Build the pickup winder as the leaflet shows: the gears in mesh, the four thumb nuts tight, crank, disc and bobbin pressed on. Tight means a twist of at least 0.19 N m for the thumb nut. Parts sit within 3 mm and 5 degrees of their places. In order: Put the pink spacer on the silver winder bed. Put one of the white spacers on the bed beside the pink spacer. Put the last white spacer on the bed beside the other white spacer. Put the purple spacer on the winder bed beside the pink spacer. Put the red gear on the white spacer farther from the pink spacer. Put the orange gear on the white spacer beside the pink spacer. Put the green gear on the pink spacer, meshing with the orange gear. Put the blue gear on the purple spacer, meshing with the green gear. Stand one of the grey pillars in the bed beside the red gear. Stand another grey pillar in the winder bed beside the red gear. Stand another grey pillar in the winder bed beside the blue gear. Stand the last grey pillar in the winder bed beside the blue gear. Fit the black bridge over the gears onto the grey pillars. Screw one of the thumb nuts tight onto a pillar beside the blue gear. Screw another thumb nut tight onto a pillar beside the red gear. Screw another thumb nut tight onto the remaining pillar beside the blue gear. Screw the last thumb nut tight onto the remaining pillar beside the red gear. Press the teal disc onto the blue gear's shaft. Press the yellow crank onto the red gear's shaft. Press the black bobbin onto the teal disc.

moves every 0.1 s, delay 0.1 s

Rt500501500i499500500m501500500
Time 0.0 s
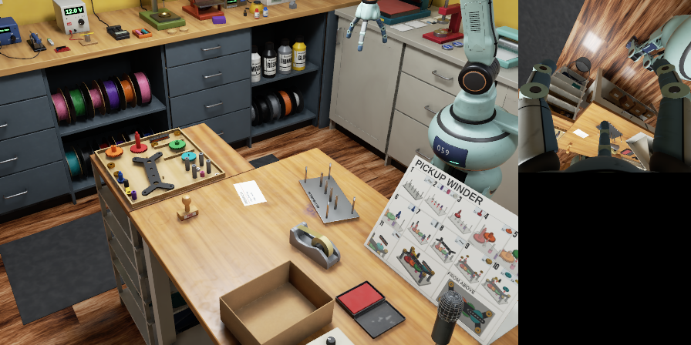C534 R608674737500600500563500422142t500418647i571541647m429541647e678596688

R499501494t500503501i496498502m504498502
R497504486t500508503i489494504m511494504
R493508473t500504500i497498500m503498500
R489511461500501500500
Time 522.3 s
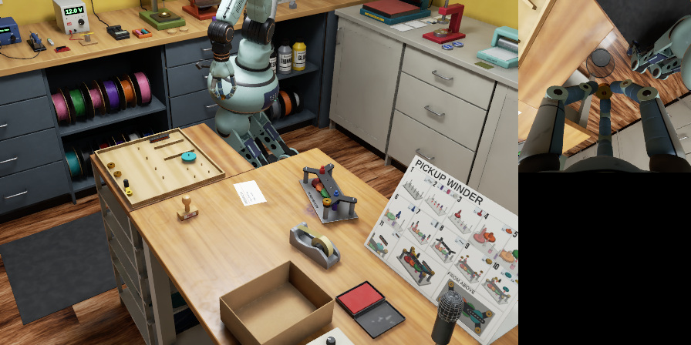C534 R471719707500600501566499576021t500481645i516509646m485510646e504602765

hold
B503501500
B511502500
B522503500
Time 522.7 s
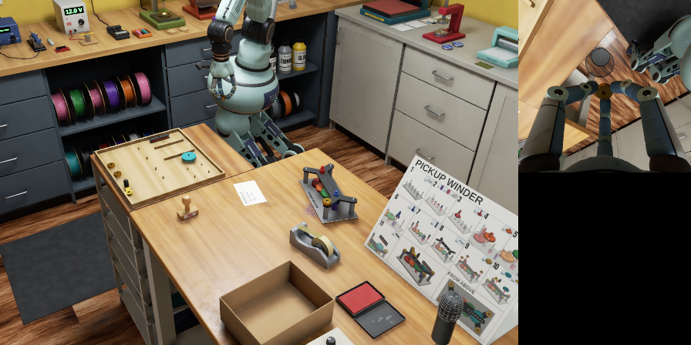C534 R471719707501600501566499575021t500481646i516509646m485510646e505602764

Ri491496496 B533504500
B543506499
B551507499
B557508500
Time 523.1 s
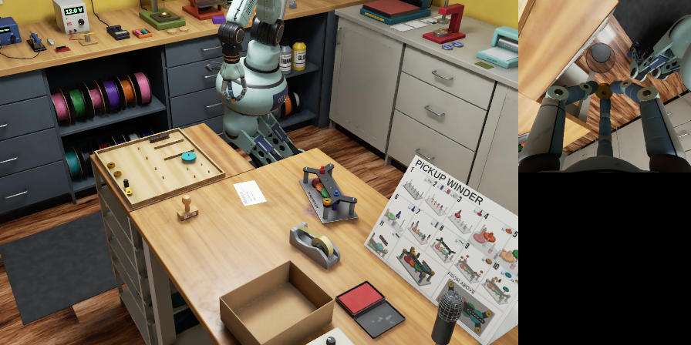C534 R486719701501600501566499575021t500481646i515509646m485510646e522602758

B562509500
B565509499
B566509499
B563509499
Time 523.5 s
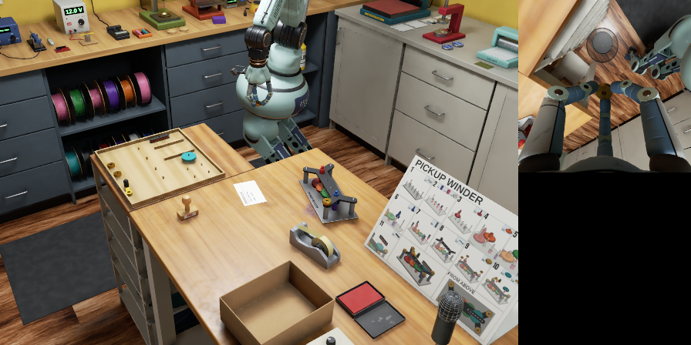C534 R512719692500600501566499575021t500481646i515509646m485510646e548602748

B560508500
B555508500
B549507499
B539505499
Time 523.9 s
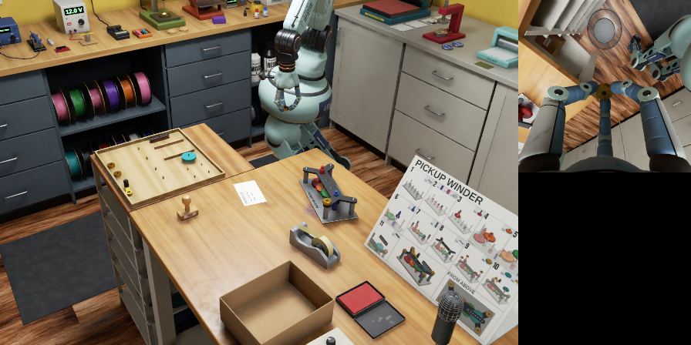C534 R533719683500600502566499575021t500481646i515509646m485510646e566602741

B529504500
B518503500
B507501500
B503497500
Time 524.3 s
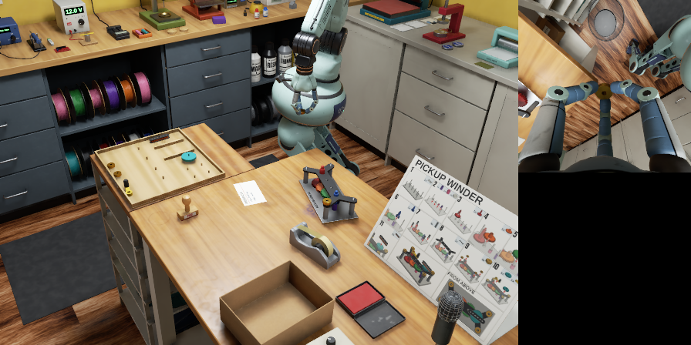C534 R546719678500600502566499575021t500481646i515509646m485510646e579602736

B507492500
B513486500
B519480500
B524475500
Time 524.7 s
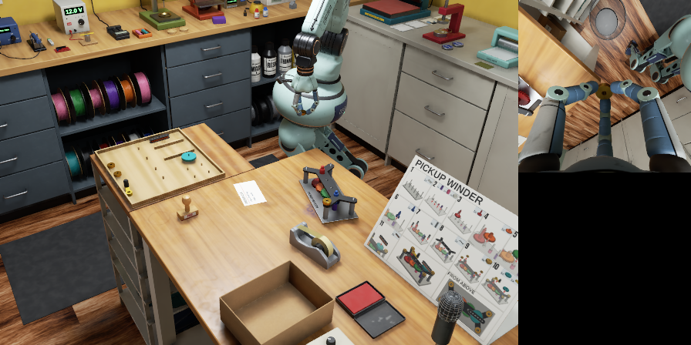C534 R547719675500600501566499575021t500481646i515509646m485510646e580602732

B529471500
B531468500
B533466500
B534465500
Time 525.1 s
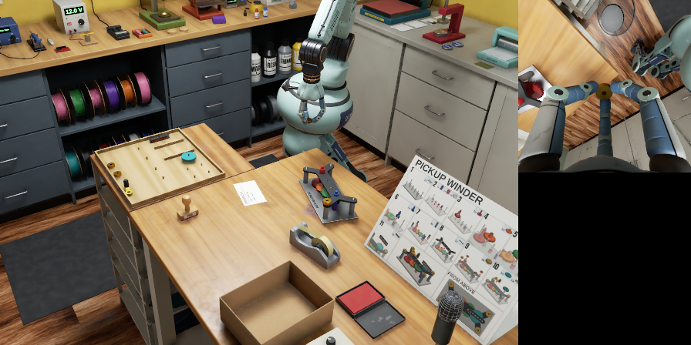C534 R551719658500600501566499575021t500481646i515509646m485510646e584602716

B534464500
B533465500
B532467500
B530469500
